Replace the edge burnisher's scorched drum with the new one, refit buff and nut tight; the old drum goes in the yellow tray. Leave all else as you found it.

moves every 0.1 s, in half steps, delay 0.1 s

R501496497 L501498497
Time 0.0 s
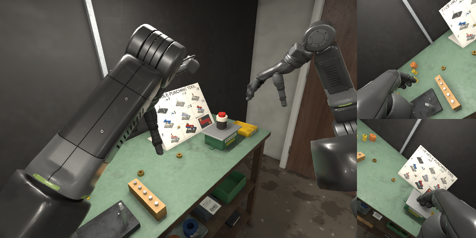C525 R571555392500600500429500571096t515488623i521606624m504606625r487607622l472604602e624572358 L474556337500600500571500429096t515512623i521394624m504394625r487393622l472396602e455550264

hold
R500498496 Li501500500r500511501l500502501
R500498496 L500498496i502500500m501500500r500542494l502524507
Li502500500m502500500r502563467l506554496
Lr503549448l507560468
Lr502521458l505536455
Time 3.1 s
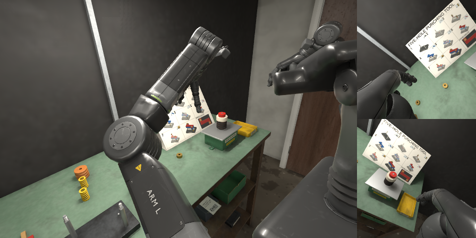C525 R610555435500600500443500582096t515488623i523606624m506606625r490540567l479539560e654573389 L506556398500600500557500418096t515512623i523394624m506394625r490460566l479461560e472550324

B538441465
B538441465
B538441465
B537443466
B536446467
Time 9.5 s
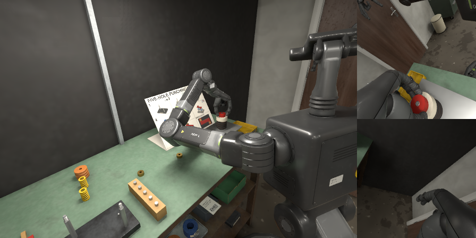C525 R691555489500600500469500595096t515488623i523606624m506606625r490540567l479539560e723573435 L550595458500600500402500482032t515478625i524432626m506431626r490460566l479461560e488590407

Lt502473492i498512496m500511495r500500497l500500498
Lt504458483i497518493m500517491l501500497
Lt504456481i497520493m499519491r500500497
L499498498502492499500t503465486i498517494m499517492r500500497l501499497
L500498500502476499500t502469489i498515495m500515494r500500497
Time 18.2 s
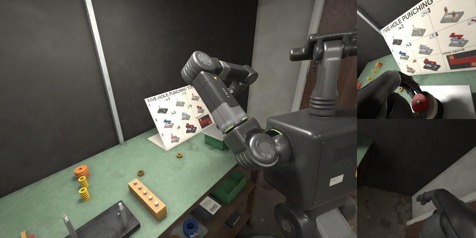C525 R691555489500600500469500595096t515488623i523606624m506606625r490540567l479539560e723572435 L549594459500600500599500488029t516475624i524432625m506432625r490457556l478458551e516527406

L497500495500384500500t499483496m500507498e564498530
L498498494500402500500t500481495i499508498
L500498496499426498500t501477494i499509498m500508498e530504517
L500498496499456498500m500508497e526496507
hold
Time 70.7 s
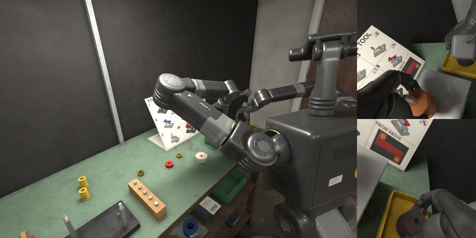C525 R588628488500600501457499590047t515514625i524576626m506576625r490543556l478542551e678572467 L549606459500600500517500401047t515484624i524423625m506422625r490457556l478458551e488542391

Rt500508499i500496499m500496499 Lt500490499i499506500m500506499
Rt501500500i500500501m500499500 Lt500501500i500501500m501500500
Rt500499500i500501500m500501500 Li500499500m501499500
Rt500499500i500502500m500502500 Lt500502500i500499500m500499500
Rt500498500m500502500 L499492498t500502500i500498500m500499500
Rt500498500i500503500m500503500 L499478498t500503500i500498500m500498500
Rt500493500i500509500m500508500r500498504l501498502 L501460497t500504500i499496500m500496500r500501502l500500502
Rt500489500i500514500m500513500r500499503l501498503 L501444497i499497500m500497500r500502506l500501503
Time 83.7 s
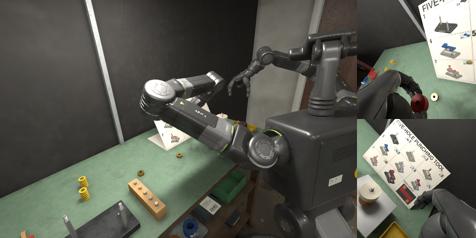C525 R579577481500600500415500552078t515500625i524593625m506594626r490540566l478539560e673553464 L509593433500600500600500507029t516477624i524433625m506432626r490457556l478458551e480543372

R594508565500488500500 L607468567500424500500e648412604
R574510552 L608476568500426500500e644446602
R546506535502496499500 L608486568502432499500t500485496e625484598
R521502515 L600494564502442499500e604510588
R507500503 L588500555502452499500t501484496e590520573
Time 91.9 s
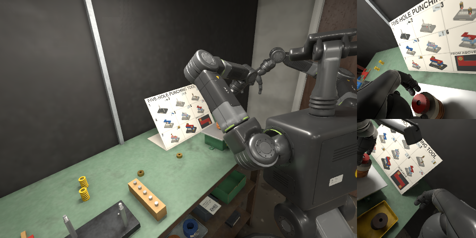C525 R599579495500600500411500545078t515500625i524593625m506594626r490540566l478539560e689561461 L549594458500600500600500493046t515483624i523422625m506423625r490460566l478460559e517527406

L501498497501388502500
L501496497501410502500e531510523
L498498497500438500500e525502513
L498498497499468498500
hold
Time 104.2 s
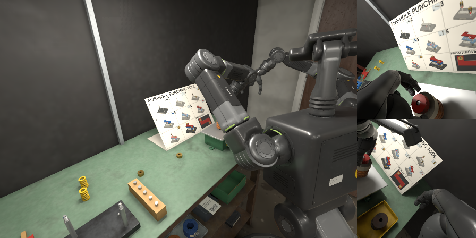C525 R599579495500600500411500545078t515500625i524593625m506594626r490540566l478539560e689561461 L549594458500600500600500493047t515484624i524422625m506422625r490460566l478461560e518527406

L499500498500390500500e557502530
L499498498500410500500
L498498497500434500500e523506514
L498498497500466500500
hold
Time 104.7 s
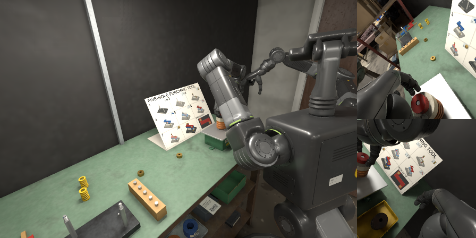C525 R598580495500600500411500545078t515500625i524593625m506594626r490540566l478539560e689561461 L549594459500600500567500574047t515484624i524422625m506422625r490460566l478461560e530528412

hold
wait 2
Lt500494500i500506500m500506500
Lt500489500i500511500m500511500
Lt501488499i500505500m500505499r500499499l501500499
Lt500502500m500501500r500499500l501500500
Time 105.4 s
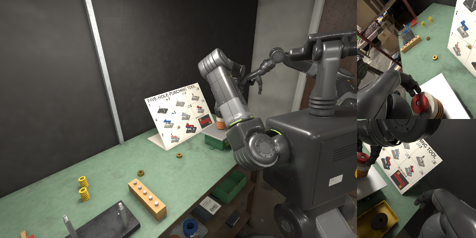C525 R599580495500600500411500545078t515500625i524593625m506594626r490540566l478539560e689561461 L549594459500600500566500575036t515479624i524428625m506428625r490460566l478461560e530527413

Lt500498500i500502500m500502500
Lt502481495i499511497m500510497r500500499l500500499
Lt504464487i498519494m500518493r500500497l500500497
Lt505458482i497521493m499519492
L498496497500518500500t505461484i498519494m499517493r500500497l501500497
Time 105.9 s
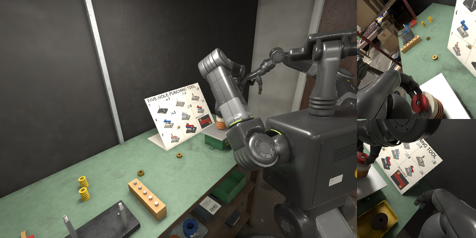C525 R599580495500600500411500545078t515500625i524593625m506594626r490540566l478539560e689561461 L549594459500600500567500575029t515476624i524432625m506433624r490460564l479460558e530527413

L498498497500544500500t505463485r500500497
L497498495500574500500t504467488i498517495m501515494l500500498
L497498495500600500500t503472490i498514496m501512495r500500497l500500498e474478467
L496498498500614500500t502477493i498512497m500510497l500500498
L496498498500616500500t501482495i499509498m500507498r500499497l500499498e446484454
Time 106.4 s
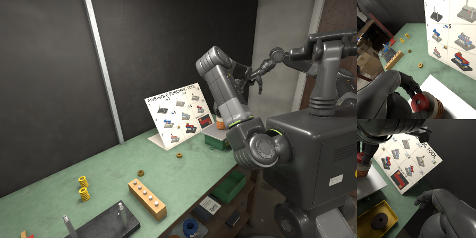C525 R599579495500600500411500545078t515500625i524593625m506594626r490540566l478539560e689561461 L549594458500600500593500536029t515476624i524432625m506433624r490460560l479460554e527525409

L496498498500616500500t500484496i499508498m500506498l500499498
L499498498500618500500t500486497i499507499m500505499r500499498
L499498498499618498500m500505498r500499499l500499499e405520445
L499500498499616498500t500482496i499509498m500507498l500499499
L500500496501616497500t500480495i499510497m500508497r499499499e397552440
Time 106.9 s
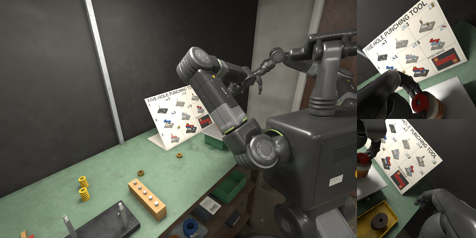C525 R598580495500600500411500545078t515500625i524593625m506594626r490540566l478539560e689561461 L549594459499600500584500445030t516477624i524432625m506433625r490459557l478459552e508525396

L500500496501618497500r499499499
L500500496502614499500t500482495
L500500496500606500500e431570463
L501500494499600498500
L502500496499596498500t501480495i498512497m499510497r500499500e456584502
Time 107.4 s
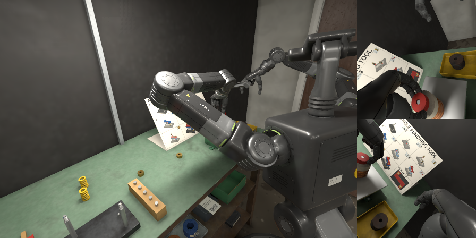C525 R598580495500600500411500546078t515500625i524593625m506594626r490540566l478539560e689561461 L549594459499600500489500401029t516475624i525431625m507432625r490458556l478458551e485540384

L501500497498596497500t502479494i498513497m499511496e461606525
L501500497498600497500e475616547
L500500496499606498500
L500500496499606498500t502480494
L501498494497602499500
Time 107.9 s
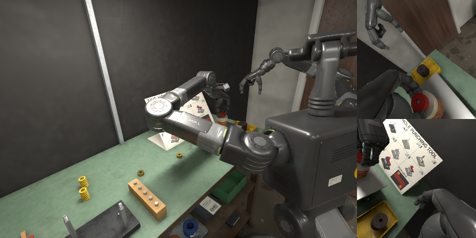C525 R598580495500600500411500546078t515500625i524593625m506594626r490540566l478539560e689561461 L549594459500600500417500445029t515475624i524431625m506432625r490457556l478458551e478564390

L501498494499574498500
L500498496500536500500
hold
hold
Lt503481495i498512497m500510497
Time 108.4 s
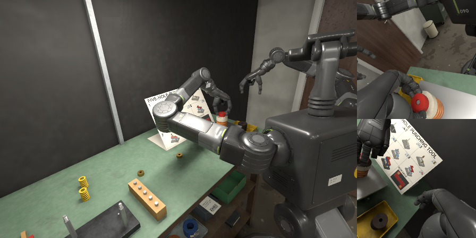C525 R598580495500600500411500545078t515500625i524593625m506594626r490540566l478539560e689561461 L549594459500600500400501494029t514475624i524431625m506432625r490457556l478458551e483569400

L500498496498498501500t502486497i499508498m500507498
L500498496498490501500t501496499i500502499m500502499
L500500496498476501500t500501500i500499500m500499500
L498500494501450502500t500501500i500499500m500499500
L500498496501426502500t501501500i500498500m500499500
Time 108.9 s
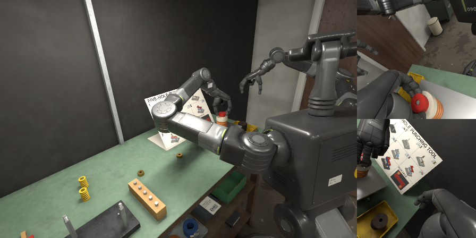C525 R598580495500600500411500545078t515500625i524593625m506594626r490540566l478539560e689561461 L549595459500600500401500483033t513477624i524430625m506430625r490457556l478458551e482568399

L499498498500408500500t501502500i500497500m500499500e477468446
L497498499500400500500t501506500i500494500m500495499r500501502l500501501e486446445
L499498498500398500500i500494500m500493499r500502503l501502503
L502496499503398501500t501504500r500503504l501502505
L502500499503398501500m500498500r500501506l500500504
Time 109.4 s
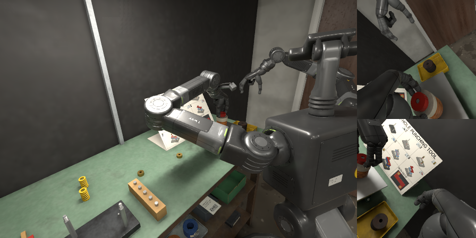C525 R598579495500600500411500545078t515500625i524593625m506594626r490540566l478539560e689560461 L549595458500600499445499416045t514483624i524423625m506423625r490459559l478460553e478559387

L502496499503396501500l500500502
L502496499500392500500m501501501r500500504l500500502e549432535
L502496499501388502500
L502496499501384502500r500500502l500500502e584428560
L502498499501382502500e597430561
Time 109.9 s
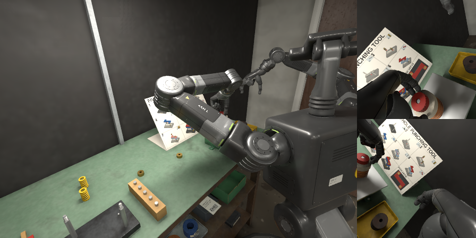C525 R598579495500600500411500545078t515500625i524593625m506594626r490540566l478539560e689561461 L549595458501600499526499403047t515484624i524422625m507422625r490460565l478460557e487544392

L500498500499382503500r500500501l501500501
L501498497499380503500e608442549
L501498497498380501500l501500501e619436533
L501494497499380503500l500501501
L501494497501382502500e580490539
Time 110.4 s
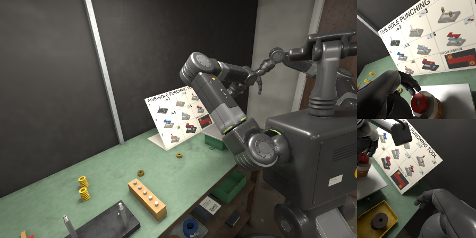C525 R598580495500600500411500545078t515500625i524593625m506594626r490540566l478539560e689561461 L549595458501600500597499474046t515484624i524422625m507423626r490460566l479460559e513529405

L498500497500382500500e563504538
L496500498500392500500e554500525
L498498497500412500500
L501496497500438500500e526502512
L499496498500470500500
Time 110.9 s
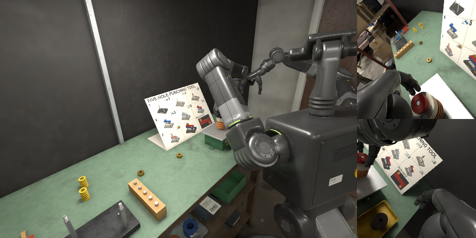C525 R599580495500600500411500545078t515500625i524593625m506594626r490540566l478539560e689561461 L549595458500600500572500569047t515484624i524422625m507423626r490460566l478461560e529527412

L499498498
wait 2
Lt500499500i499501500m500502500
Lt500494500i499507500m500507500
Lt500490500i500511500m500505500
Lt500496500i500505500m500506500
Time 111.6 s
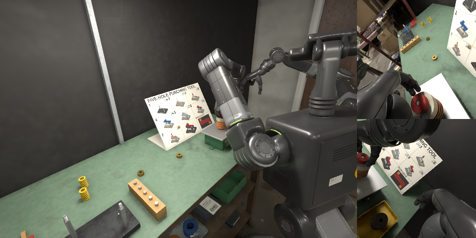C525 R599580495500600500411500545078t515500625i524593625m506594626r490540566l478539560e689561461 L549595459499600500567500574042t515482624i523425625m507425626r490460566l478461560e530527413

Lt500501500i500502500m500503500
Lt501487497i499506498m499507497r500500499l501500499
Lt503470491i498514496m499514495r500500497l501500497
Lt503470490i498514496m499513494
Lt503471490i499514496m500514495r500500497l501500497
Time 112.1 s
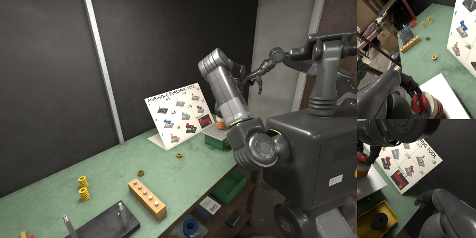C525 R599580495500600500411500546078t515500625i524593625m506594626r490540566l478539560e689561461 L549595459500600500567500574030t515476624i523432625m506432625r490460565l479461558e530527413

L497498495500518500500t502473491r500500497l501499497
L497498495500546500500t502475492i498513497m500512496r500500497
L498498497499578498500t502474492r500500497l500500498
L498498497499602498500r500499497l500500498e472480468
L498498497500614500500t502475492l500500498
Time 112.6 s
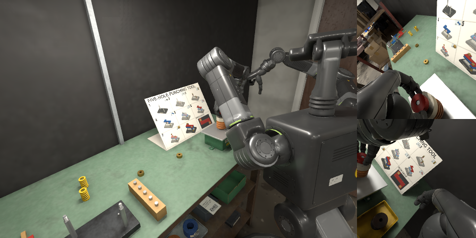C525 R599580495500600500411500545078t515500625i524593625m506594626r490540566l478539560e689561461 L549595459500600500586500552029t515476624i524433625m506432625r490460560l479460554e529526410

L498498497500618500500t501477493i499511497m500510497r500499498l500499498
L498498497500618500500t500479494i499510497m500509497r500499498e429494448
L498498497500620500500t500481495m500508498l500499499
L500498496500620500500t500482496i499509498r499499499l500499499
L500500496500620500500i499509498m500507498r499499499e396538441
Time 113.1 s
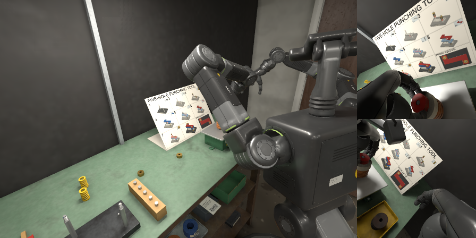C525 R599580495500600500411500545078t515500625i524593625m506594626r490540566l478539560e689561461 L549595459500600499589500454029t516476624i524432625m506432625r490459557l479459551e513523399

L500500496501620497500t499483496r500499499l500499500
L500500496501620497500t499484496i498508498r500499499e398568442
L498500497500614500500t499486496
L500500496500606500500
L500500496499602498500
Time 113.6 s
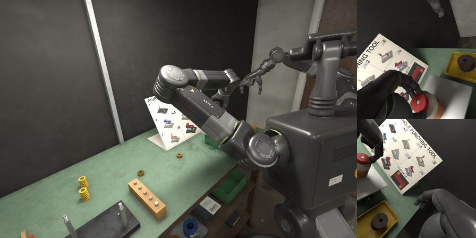C525 R598579495500600500411500546078t515500625i524593625m506594626r490540566l478539560e689561461 L549594459499600499506500400029t515475624i524431625m506431625r490457556l478458551e488537385

L500500496501598497500t500483495i499511497m500509496e454586499
L498500497501596497500t501481495i498512497m500511496e465602523
L498500497499600498500t501480494e478612547
L498500497499608498500t502479494i498513497m500512496
L498500497499608498500
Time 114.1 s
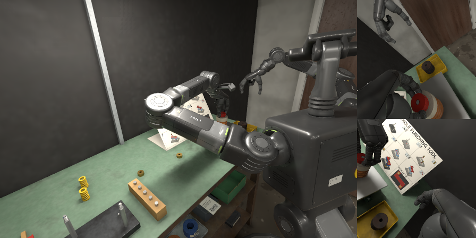C525 R598580495500600500411500546078t515500625i524593625m506594626r490540566l478539560e689561461 L549595459499600500427499431029t514475624i524432625m506431625r490457556l478458551e478560388

L500498496499598498500i498513496
L500498496499570498500m500511496
L500500496500534500500
Lt501484496i499509497m500509497
Lt501485497i499509498m500508498
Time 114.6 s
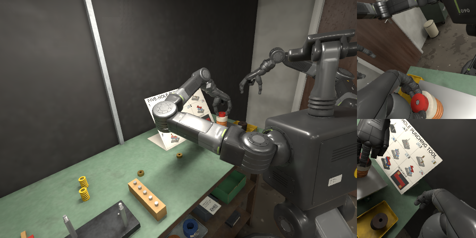C525 R598580495500600500411500545078t515500625i524593625m506594626r490540566l478539560e689561461 L549595459500600500400500494029t514475624i524432625m506431625r490457556l478458551e483569400

Lt502482495i499510497m500510497
L498498497498496501500t502487497i499507498m500507498
L498498497498488501500t501497499i500502499m500502499
L498498497500474500500t500501500i500499500m500499500
L498500497500448500500t501501500i500499500m500499500
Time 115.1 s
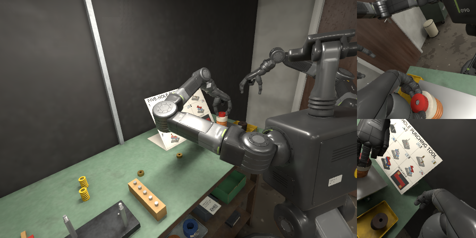C525 R599580495500600500411500546078t515500625i524593625m506594626r490540566l478539560e689561461 L549595458500600500400500491030t513476624i524432625m506430625r490457556l478458551e482569399

L499500498500424500500t501502500i499498500m500499500
L499498498500406500500t501503500i499498500m500498500e479462445
L499498498500400500500t501506500i499494500m500494499r500501502l500501501
L501496497502398499500i500493500m500494499r500503503l500500503e498442461
L502498499502400499500i500494500m500496500r500502506l500501503
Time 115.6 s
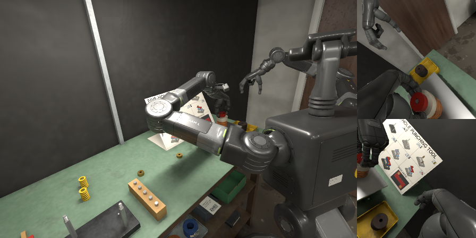C525 R598579495500600500411500545078t515500625i524593625m506594626r490540566l478539560e689561461 L549595458499600499426499432039t514480624i524427625m506426625r490457556l478458551e478562389

L502496499503400501500t501502500i500498500m500499500r500501504l501502506
L502498499501396502500i500501500m500501500
L502496499500392500500r500500502l500500503e551434539
L502496499500386500500r500500502l500500502
L502498499501384502500r500500502e583428558
